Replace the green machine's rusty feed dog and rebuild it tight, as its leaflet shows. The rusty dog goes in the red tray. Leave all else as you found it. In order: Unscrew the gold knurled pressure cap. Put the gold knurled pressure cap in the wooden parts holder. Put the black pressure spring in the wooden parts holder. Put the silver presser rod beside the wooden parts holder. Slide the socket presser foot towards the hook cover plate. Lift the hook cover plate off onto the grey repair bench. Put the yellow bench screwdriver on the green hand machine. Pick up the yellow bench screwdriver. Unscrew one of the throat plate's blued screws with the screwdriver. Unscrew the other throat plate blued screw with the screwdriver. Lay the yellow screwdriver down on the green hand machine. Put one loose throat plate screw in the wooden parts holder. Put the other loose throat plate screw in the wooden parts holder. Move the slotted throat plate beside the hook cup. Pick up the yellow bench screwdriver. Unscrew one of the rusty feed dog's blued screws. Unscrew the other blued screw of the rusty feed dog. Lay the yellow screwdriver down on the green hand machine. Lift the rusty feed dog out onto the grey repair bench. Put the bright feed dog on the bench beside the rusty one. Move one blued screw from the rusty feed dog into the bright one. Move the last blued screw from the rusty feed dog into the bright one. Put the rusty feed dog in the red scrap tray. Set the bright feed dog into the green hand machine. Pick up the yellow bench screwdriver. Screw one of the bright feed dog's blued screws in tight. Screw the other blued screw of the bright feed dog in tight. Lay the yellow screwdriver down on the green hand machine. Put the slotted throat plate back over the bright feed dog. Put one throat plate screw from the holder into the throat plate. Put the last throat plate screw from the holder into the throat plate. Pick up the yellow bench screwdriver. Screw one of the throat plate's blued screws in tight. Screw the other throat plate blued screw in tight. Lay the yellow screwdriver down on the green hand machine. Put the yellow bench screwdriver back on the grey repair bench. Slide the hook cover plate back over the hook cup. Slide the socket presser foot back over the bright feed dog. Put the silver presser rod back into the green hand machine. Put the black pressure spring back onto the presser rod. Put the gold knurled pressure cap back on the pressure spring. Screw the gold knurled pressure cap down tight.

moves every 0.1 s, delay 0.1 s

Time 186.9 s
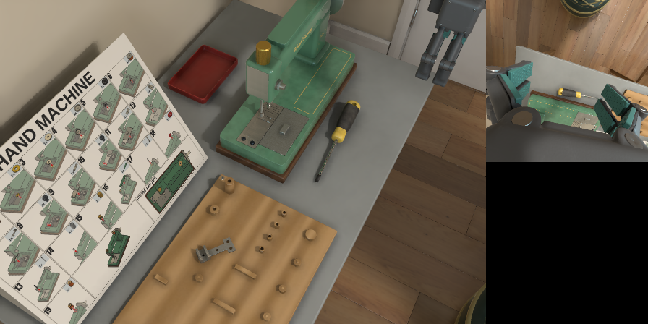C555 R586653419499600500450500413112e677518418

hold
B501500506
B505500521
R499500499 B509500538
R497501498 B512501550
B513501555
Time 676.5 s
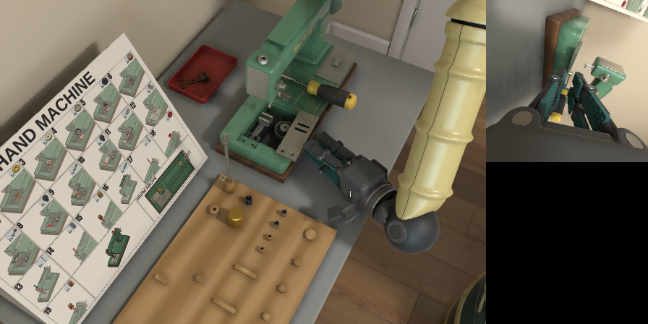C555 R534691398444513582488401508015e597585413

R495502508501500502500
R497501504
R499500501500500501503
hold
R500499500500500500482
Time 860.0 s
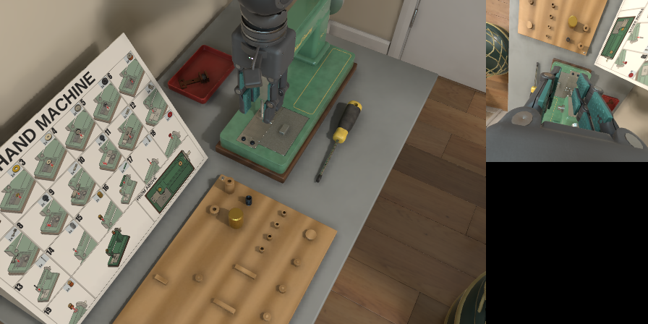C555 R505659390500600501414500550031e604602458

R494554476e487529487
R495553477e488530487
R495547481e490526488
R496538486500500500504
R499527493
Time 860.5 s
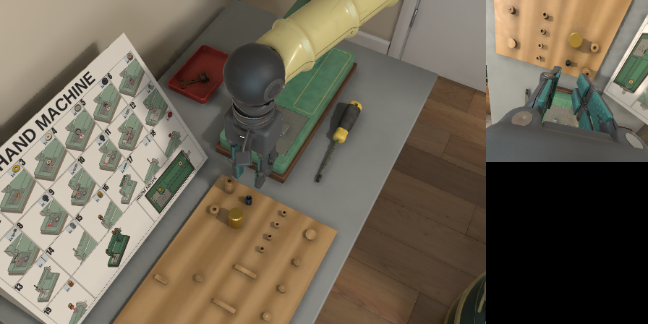C555 R502685379501600501414500550031e597616450

R500518497
R500507500499500501497
hold
hold
hold
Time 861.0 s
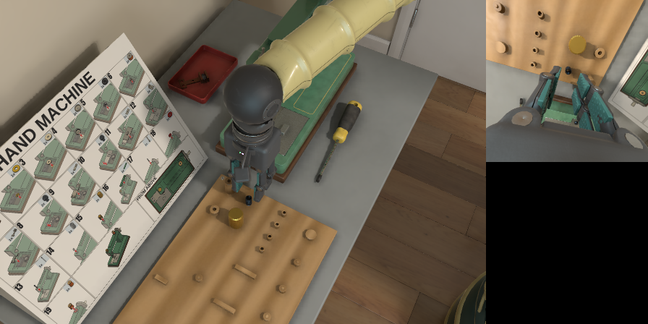C555 R502690379500600500413500550032e597618450

hold
R500500500
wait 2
R501508499500500500492
R502515498500500500490
R501517498
R500514499
R501508500
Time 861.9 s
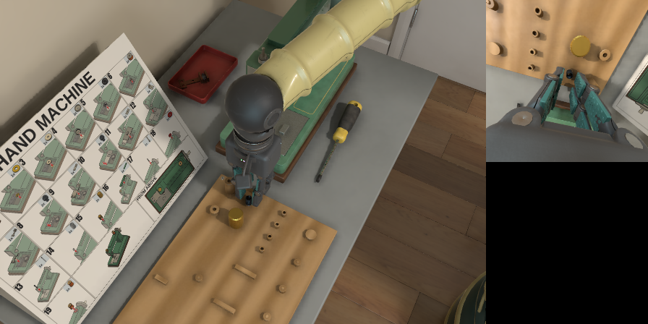C555 R502696378500600500413500550022e597622450

hold
hold
R500499500500500500487
hold
hold
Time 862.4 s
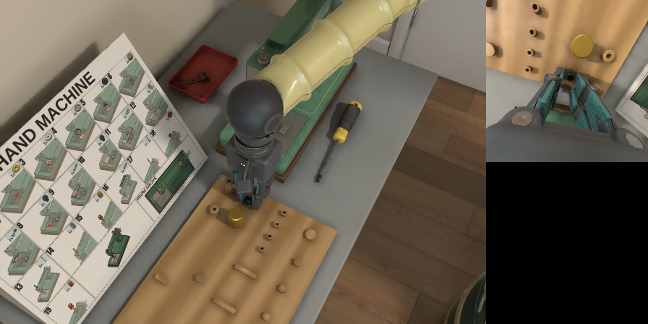C555 R503697378500600500413500550016e597622450

hold
hold
R500500500500500500497
R500500500500500500505
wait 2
R500494499
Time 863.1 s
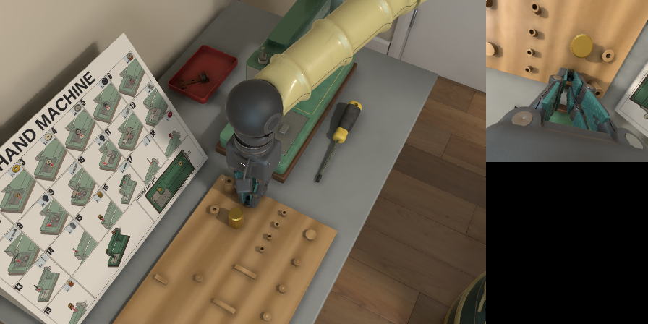C555 R503697378500600500413500550012e597622450

R500488500
R501481501
R501476502
R500466504
R500456506
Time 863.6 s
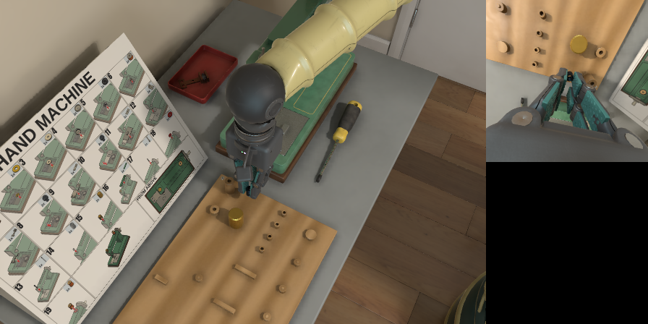C555 R503686379500600500413500550012e598616451

R501447512
R503446518
R504449527
R505453534
R506456539
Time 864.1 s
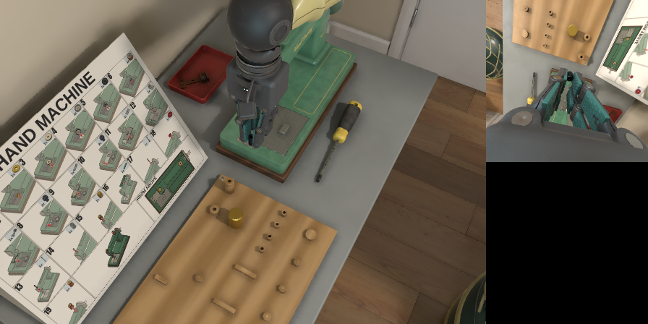C555 R504657391500600500414500550012e604601459

R507458541
R507462543501499500500e517486522
R506467543
R505481542
R505496538
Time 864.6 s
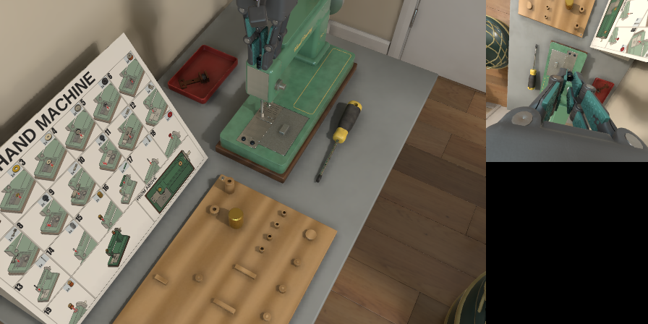C555 R508639415499600500413499549012e614594471

R503503529
R502503519
R501501508
R501500501
hold
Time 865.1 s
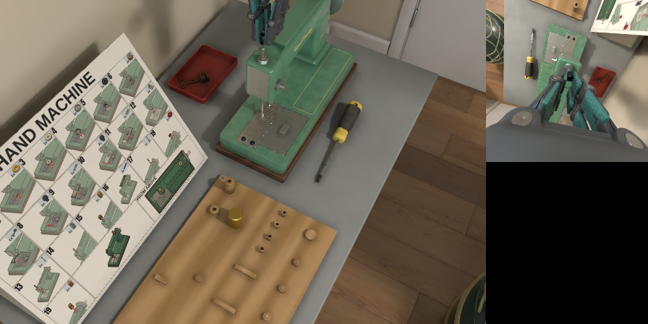C555 R509640424500600500413500549012e617595476

hold
R500500500
R500502500
R501504500
R501505500
R500505500
